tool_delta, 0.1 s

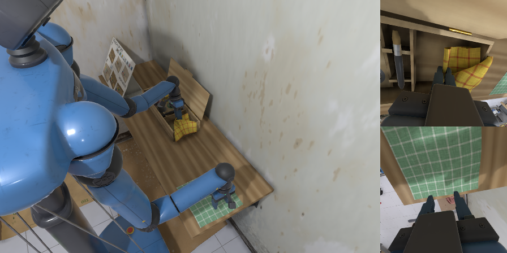R 121 1024 559, 0 100 0, 88 0 47, 50. L -75 1028 1100, 12 97 -21, 49 -25 -84, 8. Base. Camera 1900, -1 71 71, 100 1 0

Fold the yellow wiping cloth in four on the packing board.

R500500500 L501484514498500500499 B500500500
